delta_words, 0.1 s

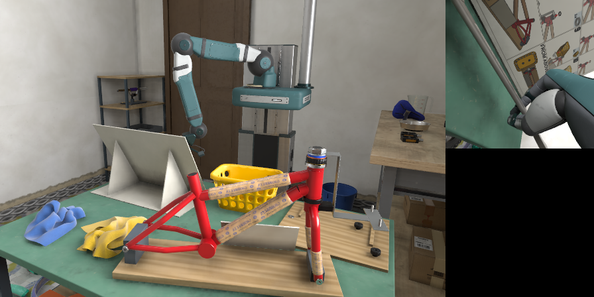R -264 454 1353, -46 83 33, -67 -8 -74, 0, tips 15 39 124, 18 49 123, 6 45 63. Base. Camera 1234, 0 26 97, 100 -2 0

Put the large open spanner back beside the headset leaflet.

R left 2 down 12 away 2 tipleft 1t501510497i501490495m500500500 B500500500
